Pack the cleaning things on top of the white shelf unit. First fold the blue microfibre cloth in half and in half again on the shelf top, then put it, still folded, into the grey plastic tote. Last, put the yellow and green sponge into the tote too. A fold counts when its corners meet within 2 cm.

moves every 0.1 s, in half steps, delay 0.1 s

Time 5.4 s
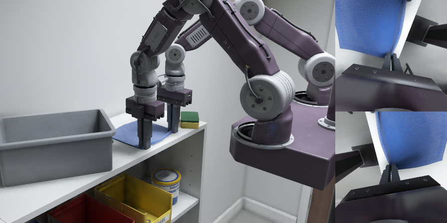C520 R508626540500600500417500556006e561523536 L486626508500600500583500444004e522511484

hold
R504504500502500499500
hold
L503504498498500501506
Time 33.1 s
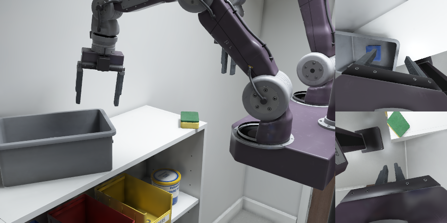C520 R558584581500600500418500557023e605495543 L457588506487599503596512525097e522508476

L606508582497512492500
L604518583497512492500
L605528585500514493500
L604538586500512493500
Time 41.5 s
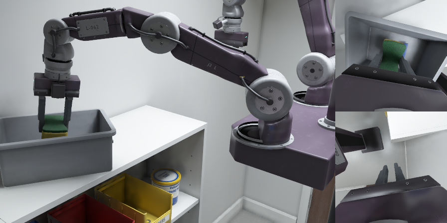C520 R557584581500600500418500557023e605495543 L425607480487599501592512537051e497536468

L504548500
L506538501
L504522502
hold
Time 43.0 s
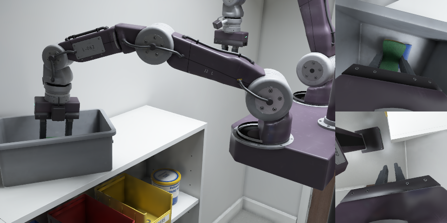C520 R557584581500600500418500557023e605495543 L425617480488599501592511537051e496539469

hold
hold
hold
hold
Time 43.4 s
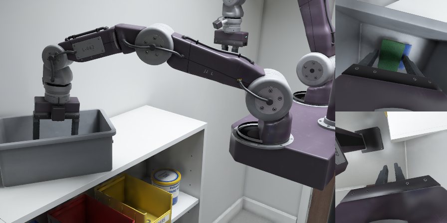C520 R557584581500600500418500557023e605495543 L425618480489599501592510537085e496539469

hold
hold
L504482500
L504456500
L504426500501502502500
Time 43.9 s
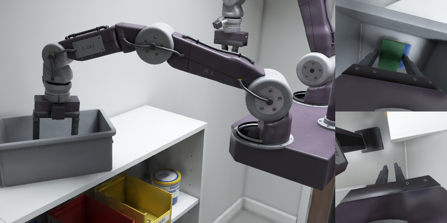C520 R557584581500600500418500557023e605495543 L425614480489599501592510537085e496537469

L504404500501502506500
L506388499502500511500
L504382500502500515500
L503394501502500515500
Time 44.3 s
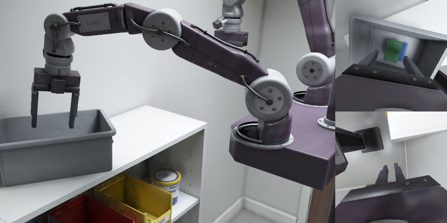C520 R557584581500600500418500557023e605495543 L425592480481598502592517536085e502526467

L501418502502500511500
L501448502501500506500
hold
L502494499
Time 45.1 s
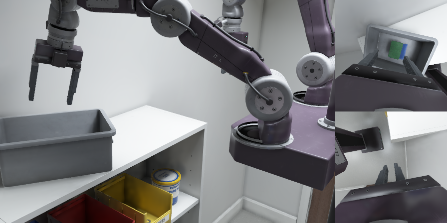C520 R557584581500600500418500557023e605495543 L425580480476597503591521536085e504522467

hold
hold
hold
hold
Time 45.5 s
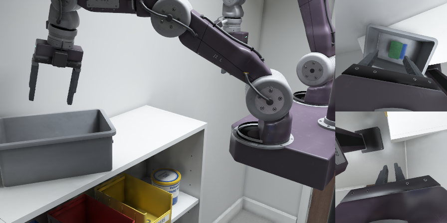C520 R557584581500600500418500557023e605495543 L425580480476597503591521536085e504522467

hold
hold
hold
hold
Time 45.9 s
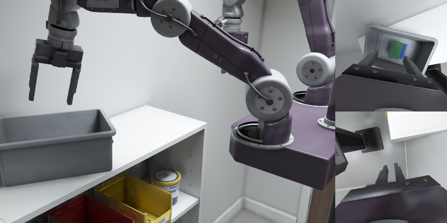C520 R557584581500600500418500557023e605495543 L425580480476597503591521536085e504522467

done
